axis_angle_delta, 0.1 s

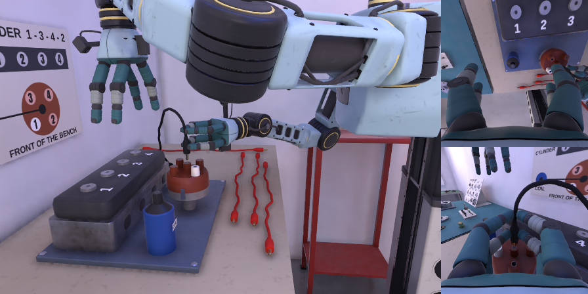R 461 95 190, 60 80 0, 80 -60 0, 3, tips 19 -8 132, 19 11 131, -19 12 130, -19 -13 130. L 504 269 286, 0 0 -100, 0 -100 0, 112, tips 19 66 131, 19 -66 131, -19 -66 131, -19 66 131. Base. Camera 201 746 366, 26 -93 -28, -96 -26 -2

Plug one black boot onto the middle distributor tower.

right position: 0.0 0.1 -0.5; rotation: -0.05 -0.99 0.12 0.1; gripper: 0.0; thumb: 0.0 2.7 -1.7; index: 0.0 -3.8 -2.7; middle: 0.0 -3.6 -2.4; ring: 0.0 3.5 -2.3
left position: 0.0 0.0 0.0
base: 0.0 0.0 0.0
